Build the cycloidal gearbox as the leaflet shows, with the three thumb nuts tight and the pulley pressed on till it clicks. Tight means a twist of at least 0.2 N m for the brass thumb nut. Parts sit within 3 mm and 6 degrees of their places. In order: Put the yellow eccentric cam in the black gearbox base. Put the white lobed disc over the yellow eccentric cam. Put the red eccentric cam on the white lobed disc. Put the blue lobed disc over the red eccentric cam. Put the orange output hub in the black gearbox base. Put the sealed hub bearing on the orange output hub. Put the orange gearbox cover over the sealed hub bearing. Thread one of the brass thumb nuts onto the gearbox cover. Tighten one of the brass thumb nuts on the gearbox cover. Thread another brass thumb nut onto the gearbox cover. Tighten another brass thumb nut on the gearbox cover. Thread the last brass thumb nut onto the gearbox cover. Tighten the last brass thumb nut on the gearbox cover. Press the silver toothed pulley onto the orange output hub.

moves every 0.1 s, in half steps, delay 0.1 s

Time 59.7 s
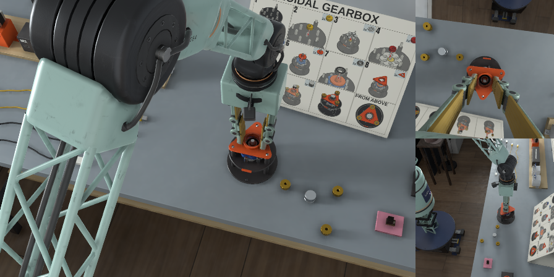C559 R508774411500600500405500531042e466604341

R500512502
R500508502
hold
hold
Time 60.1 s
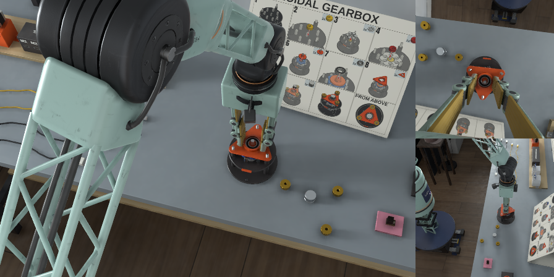C559 R508776411500600500405500531042e467605342

R500502500500500500510
R500502500500500500507
hold
hold
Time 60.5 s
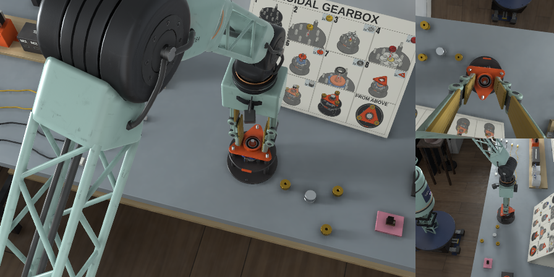C559 R508776411500600500405500531050e467605342

R500494500
R500484500
R500468500500496500500
R500456498500490500500
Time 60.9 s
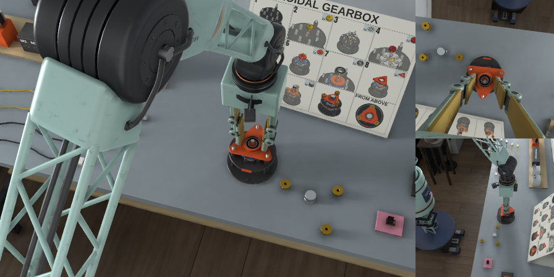C559 R508774411500600500405500531050e467604342

R509456491500476500491
R523468479500458500500
R537488466500442500500
R544504457500432500500
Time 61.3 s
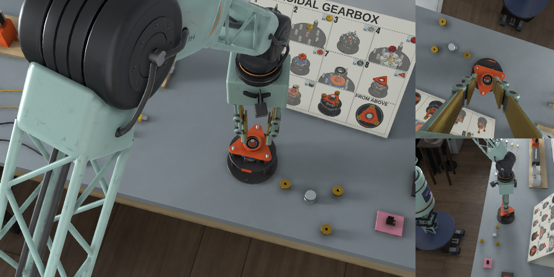C559 R511766408500600500400500508041e466600337

R548516454500428500500
R549520452498428500500
R546526454498428500500
R542536459498428500500
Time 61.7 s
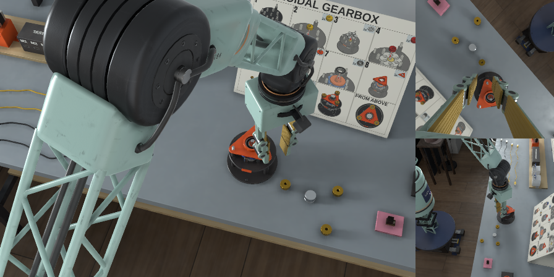C559 R521769398500600500410500457041e472600332

R534548468500432498500
R521556478500438498500
R509560489498454498500
R504558497498478498500
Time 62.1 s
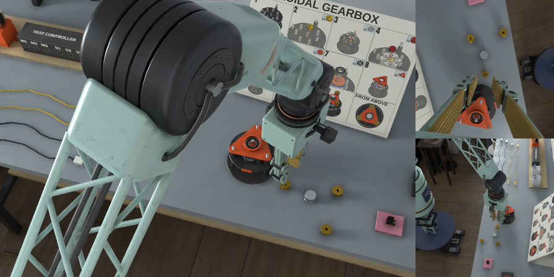C559 R527780392499600500440500420041e480604332

R500548500
R500536500
R500522500
R498510500
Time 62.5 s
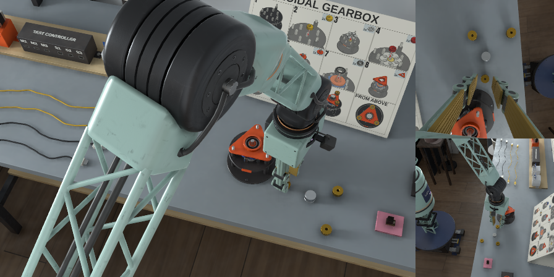C559 R527789392500600499444499417041e483610337

hold
hold
hold
R500510500
R500520498
